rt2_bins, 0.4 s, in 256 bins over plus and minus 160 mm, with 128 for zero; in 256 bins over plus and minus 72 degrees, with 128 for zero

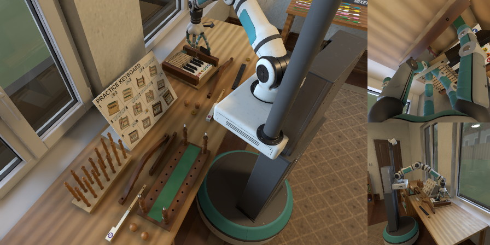R 691 -236 132, 0 0 -100, 2 100 0, 6, tips 0 -11 146, 89 -29 145, 6 9 146, -6 9 146, -100 -33 140. Base. Camera -197 768 1017, 44 -45 -77, -71 -70 0

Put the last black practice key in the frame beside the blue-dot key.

0 142 142 110 128 128 140 238 128 128 128 128 128 128 128 128 128 128 128 128 128 128 128 128 128 128
